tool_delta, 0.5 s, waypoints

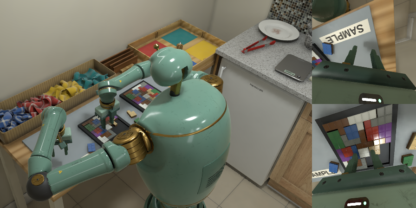R -128 1166 1141, 0 100 -1, 68 0 74, 39. L -305 1133 925, 0 100 0, -96 0 -26, 41. Base. Camera 1215, 6 67 74, 100 -9 0

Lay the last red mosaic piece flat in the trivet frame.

R499500414500500500500 L501500420 B500500500
